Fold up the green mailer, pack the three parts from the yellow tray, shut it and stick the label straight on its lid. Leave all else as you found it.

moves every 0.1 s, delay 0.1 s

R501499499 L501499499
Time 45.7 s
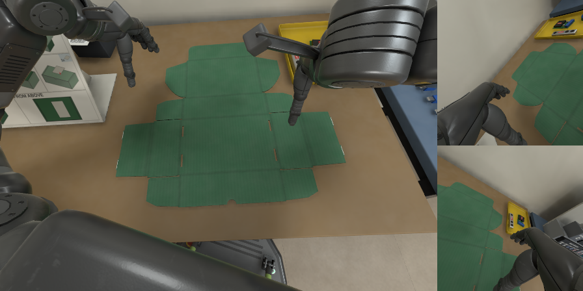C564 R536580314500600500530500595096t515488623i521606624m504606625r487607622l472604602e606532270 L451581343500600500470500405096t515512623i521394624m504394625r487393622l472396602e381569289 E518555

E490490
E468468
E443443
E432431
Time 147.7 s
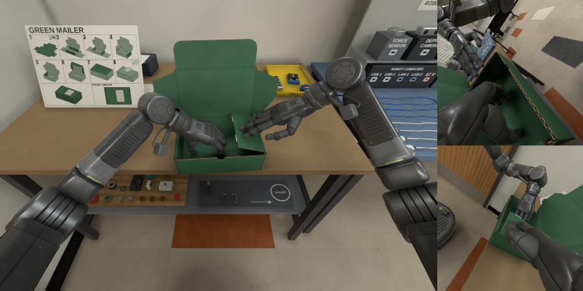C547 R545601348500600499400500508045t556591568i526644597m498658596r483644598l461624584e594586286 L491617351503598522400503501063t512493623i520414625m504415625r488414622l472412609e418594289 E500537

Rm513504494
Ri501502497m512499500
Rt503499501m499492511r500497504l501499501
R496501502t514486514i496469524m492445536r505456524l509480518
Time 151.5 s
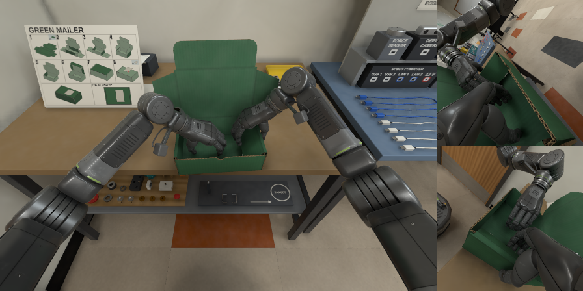C547 R526613359500600505400500494048t515515624i521578625m504578625r488575622l472577610e577586294 L491617351504597522400503501063t512493623i520414625m504415625r488414622l472412609e418594289 E500537

R507500501500500498500t504538488i499482497m500490498
R506499501500500498500t504535487i499482496m500490498l500499500
R504498500500500498500t504531487i499484495m500490498r500494500l500494500
R503498500500500497500i500482495m500491499r500491500l500491500
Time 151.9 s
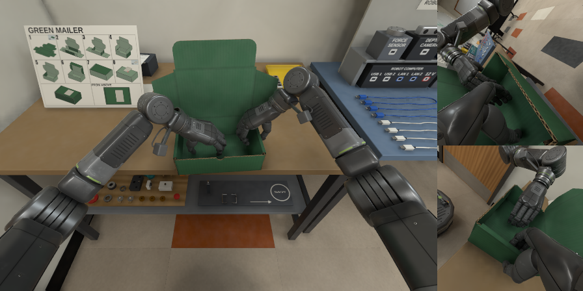C547 R530613360503600505400503494020t516533622i520567624m504568623r488575622l472576610e578585294 L491617351504598522400503501064t512494624i520415625m504415625r488414622l472412609e417594289 E500537

R502498500t503527489i500481495m500491499r500491500l500492500
Rt503527488i500481494m501491498r500494500l500494500
Rt503528488i499482494m501491498r500495500l500495500
Rt503527487m500492498r500495500l500495500
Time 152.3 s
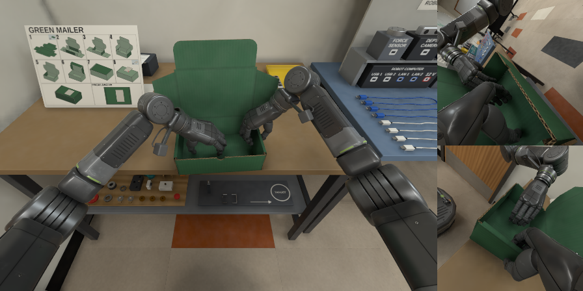C547 R531613360505600505400505495009t516537621i521561623m504562623r488565622l472568610e579584294 L491617351504598522400503501063t512493623i520414625m504415625r488414622l472412609e418594289 E500537

Rt503525488r500496500l500495500
Rt504526487i500486495m500494498r500496500
Rm500493498l501497500
Rt504527487i500485495m501492498r500497500
Rt504528486i500484494r500494497l500498500
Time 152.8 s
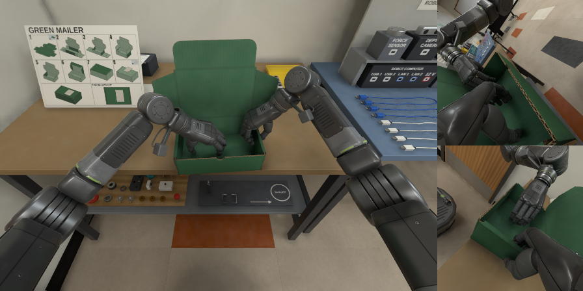C547 R531613360505600505400506495004t515539622i521558623m504559623r488560622l473560610e579584294 L491617351504597522400503501064t512494624i520415625m504415625r488414622l472412609e417594289 E500537

Rt504529486m501492497r500493497
R498498500t504530485m500491496l500498500
Ri498485494r501496499
hold
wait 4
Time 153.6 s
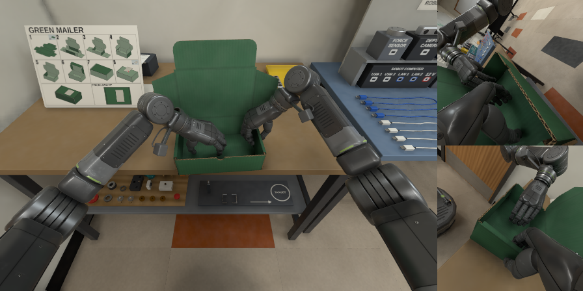C547 R531613360505600505400506494004t516539622i521557624m504558624r488558622l472558610e578584294 L491617351504597522400503501064t512494623i520415625m504415625r488414622l472412609e418594289 E500537

R498501500501500500500t503527487i499488495r500495498
R498502500t502521491i499491497m500493497r500496498 L498507498
Rt501517493i499493497m500494497 L498487498
Rt501515495i500494498m500495498r500497499 L499464498
R499502499t500513496i500495498r500498499 L504445496498499499500t501500501i501500500m500499500
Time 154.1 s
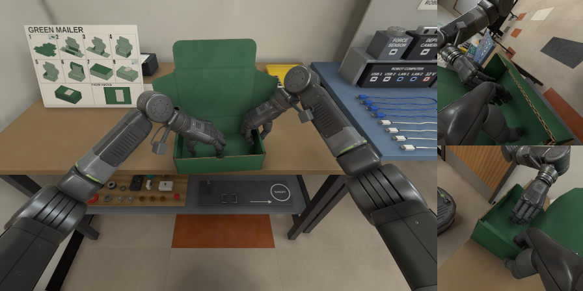C547 R531613360505600506400505494004t516538623i520558624m504558624r487558621l472558610e579584294 L491614350503598521400503501061t514491624i521415626m504415625r488414622l472412609e418593289 E500537

Rt500511497i500495499m500496498 L511445488496499498500i500499500e505474514
Rt500510497i500496499 L522458477491498497500t500501500
Rr501499500 L532474469488496497500
Rt500509497i500496499m501496498 L543487470487496497500
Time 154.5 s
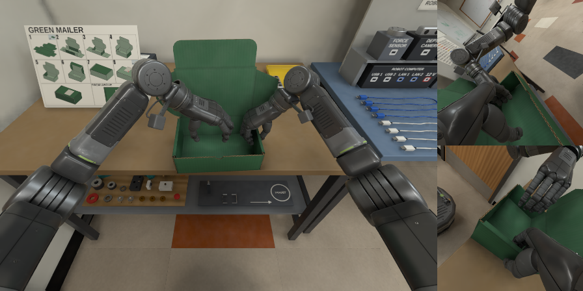C547 R531613360505600506400505494005t515538623i521558624m504558624r487558621l472558610e579584293 L497595344506599513400506499062t515492624i521414626m504414625r488414622l472412609e420585294 E500537

Ri500497499 L550494478490497497500
L554503492494498498500
L551508503
Rt500508497 L534506504
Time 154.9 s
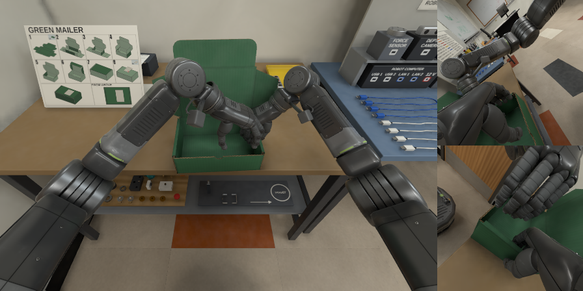C547 R531613360505600506400505494005t515538623i521558624m504558624r488558622l472558610e579584293 L517594337508600501401508494063t515492624i521414626m504414625r488414622l472412609e432584297 E500537

L513502502
Rt500509497i500496499m500495498l500499500
hold
hold
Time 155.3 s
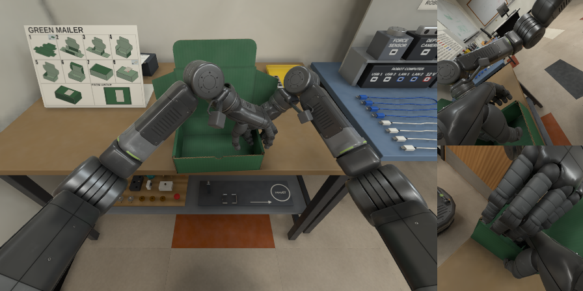C547 R531613360505600506400505494005t515538623i521558624m504558624r488558622l472558610e579584293 L523595338508600501401508494063t515492624i521414626m504414625r488414622l472412609e439583298 E500537

hold
L499499499
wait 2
L495505500500501500500
L491511502500502500500
L492515502
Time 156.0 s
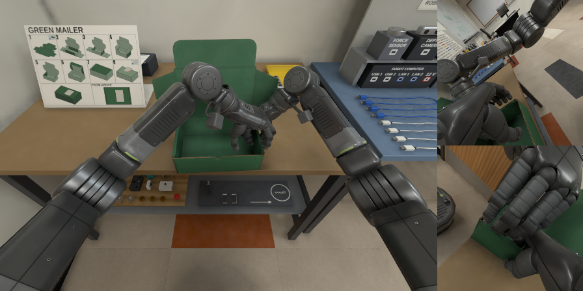C547 R531613360505600506400505494005t515538623i521558625m504558624r488558622l472557610e579584293 L522597338508600501401509494063t515492624i521414626m504414625r488414622l472412609e438584298 E500537

L497514500
L498513499
Rt501508498
Li500501500
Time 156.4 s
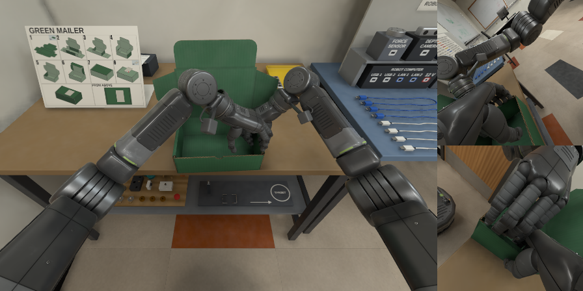C547 R531614360505600506400505494005t515538623i521558625m504558624r488558622l472557610e579585294 L521599339511599502401511496063t515492624i521414625m504414624r488414622l472412609e437586297 E500537

Lm499502502
hold
R501503499
R501505499i500497499
R501507499t501507498
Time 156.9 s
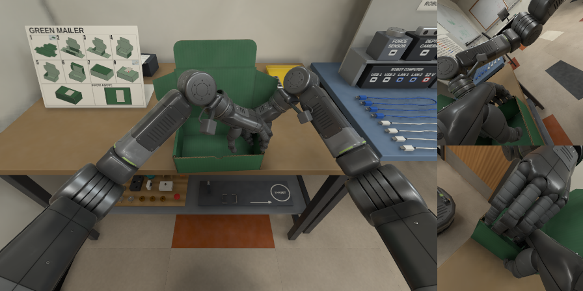C547 R531614360505600506400505494005t515538624i521558625m504558624r488558622l472557610e579585294 L521599339512599502401512496063t515492624i521414625m504414624r488414622l472412609e437587297 E500537

R501508499m500496499 Lm500502503
R501508499m500497499
Ri500498500 Li501501500
Rt502507498
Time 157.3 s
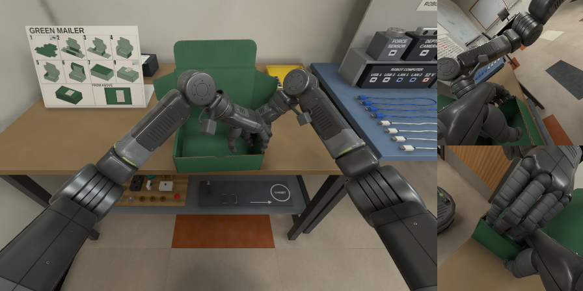C547 R531615361505600506400505494005t515537624i521558624m504557623r488558622l472557610e579585294 L521599339512599502401512496062t515492624i521415625m504415625r488414622l472412609e437587297 E500537

hold
hold
Rt501506498
Rt501503499i500499500m500499500 L499511500498500504500
Rt500501500i499500500m500499500r500499500 Lm499500502
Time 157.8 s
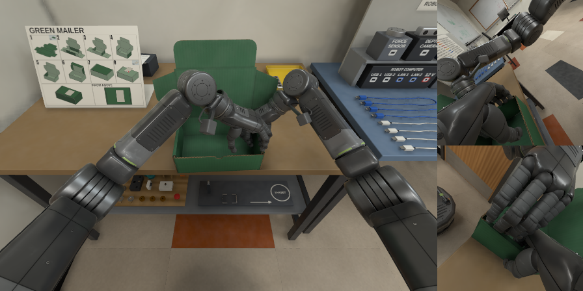C547 R531615360505600506400505494006t515537624i521558625m504557623r488558622l472557610e579585294 L521599339512599502401512496062t515492624i521415625m504415625r488414622l472412609e437587297 E500537

Rt500499500i500501500m500501500r500501500l500501500
Rt500498500i500502500m500502500r500502500l500502500 Li499500500m499500503
Rt500498500i501503500m500503500r500503500l500503500 L498510499499500504500
Rt500497500i500503500m500503500r500504500l500504500
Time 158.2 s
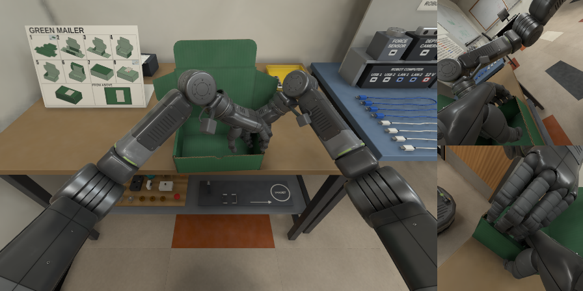C547 R531616360505600506400506494009t515535624i521560625m504559624r488559622l472558610e579586294 L521599339512599501401513496062t515492624i521415625m504415625r488414622l472412609e437587297 E500537

Rt500491500i500508500m500510501r500510500l501509500
Rt500490500i500508500m500510501r500510500l500512500 Lm499499502
Rl500510500
Ri500503500m500502500
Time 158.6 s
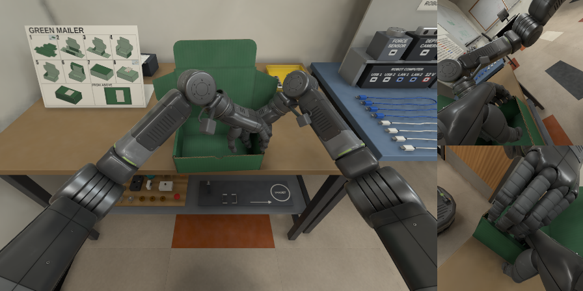C547 R531616360505600506400506494027t515527624i521568625m504569625r488569622l473569610e579586293 L521599339512599502401513496062t515492624i521415625m504415626r488414622l472412609e437587297 E500537

Rm500500501
hold
L499512500
L499513500
L498515500
L498516500m499498502
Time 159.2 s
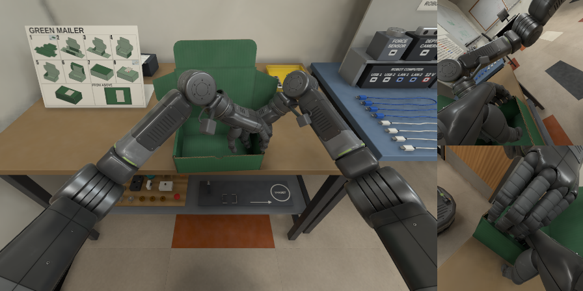C547 R531616360505600506400506494030t515524624i521570625m504570626r488570622l472572610e579586294 L521599339513599502401513496062t515492624i521415625m504415625r488414622l472412609e437587297 E500537

L498516500
hold
Li501500500
hold
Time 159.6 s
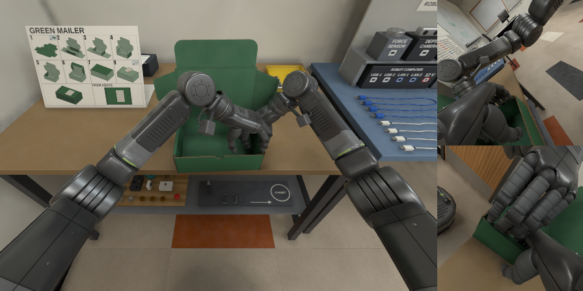C547 R531616360505600506400506494030t515524624i521570625m504570626r488570622l472572610e579586294 L521599339514599502401514497063t515492624i521414625m504414625r488414622l472412609e437588297 E500537

hold
L498507499
L498499498m499499503
L499492497
L500486497
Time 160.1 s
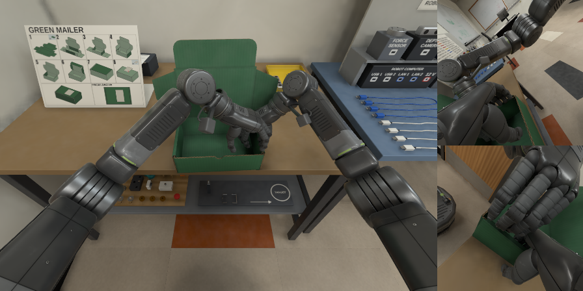C547 R531616360505600506400506494030t515524624i521569625m504570626r488570622l472572610e579586293 L521599339512599501401512496063t515492624i521414625m504413626r488414622l472412609e437587297 E500537

L500487497
Lm501501498
hold
hold
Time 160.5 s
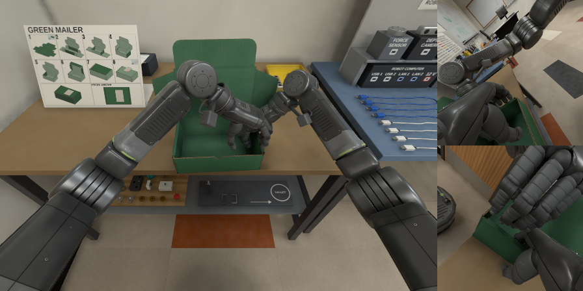C547 R531616360505600506400506494030t515524624i521570625m504570626r488570622l472572610e579586293 L520595338509600501401509496063t515492624i522414625m504414627r488414622l472412609e437584298 E500537

hold
Rt500494501i500506500m500506500r500506500l500506500 L479494495t500505500i499495500m500495499r500495500l500495499
R499495499t500489501i500511500m500510500r500510500l500511499 L457490492502500501500t500511500i499490500m500490499r500489500l500491497
R500473499 L445490495509500502500t500516500i500485500m500485500r500485500l500488495
R501449498500501501500 L447494500516500503500t501516499i500485499m500484500r500487500l500489494
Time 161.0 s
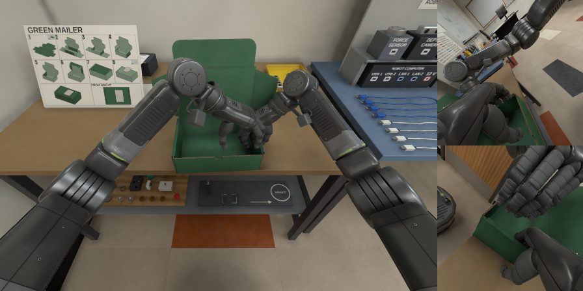C547 R531616360505600506400505494040t515520625i521575625m504575626r488575622l472577610e578585293 L512593336508600502400508496072t515496624i521410625m504410625r488409622l472407608e430584297 E500537

R508438496498504505500 L456504507522499505500r500492500
R515444492496508509500 L469514514523499505500i500496499r500494500
R522457488494512515500 L492528520516500504500
R525470485493515519500 L511537523
